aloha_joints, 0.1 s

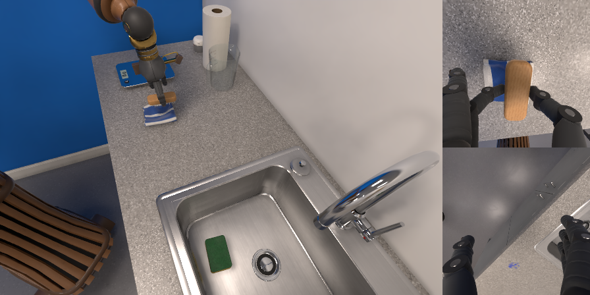R joints 54 0 62 0 -115 -90, 699 -237 1136, 0 0 -100, 0 100 0, 126, tips 0 -75 145, 23 74 147, 0 74 147, -23 74 147. L joints -26 77 110 -114 63 -29, 400 499 996, 13 -1 -99, 62 -78 9, 31, tips 0 26 145, 23 -83 144, 0 -23 146, -23 -83 144. Torso joints 928. Camera 766 8 1507, -16 58 -80, 93 35 6
[-0.449, 1.342, 1.920, -1.984, 1.106, -0.511, 0.24, 0.000, 0.026, 0.145, 0.023, -0.083, 0.144, 0.000, -0.023, 0.146, -0.023, -0.083, 0.144, 0.935, 0.001, 1.076, 0.000, -2.011, -1.573, 1.00, 0.000, -0.075, 0.145, 0.023, 0.074, 0.147, 0.000, 0.074, 0.147, -0.023, 0.074, 0.147, 0.928]

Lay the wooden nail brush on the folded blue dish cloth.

[-0.565, 1.424, 1.940, -1.978, 0.980, -0.463, 0.13, 0.000, 0.012, 0.141, 0.023, -0.088, 0.140, 0.000, -0.003, 0.139, -0.023, -0.088, 0.140, 0.934, 0.001, 1.078, 0.000, -2.012, -1.572, 1.00, 0.000, -0.075, 0.145, 0.023, 0.074, 0.147, 0.000, 0.074, 0.147, -0.023, 0.074, 0.147, 0.927]
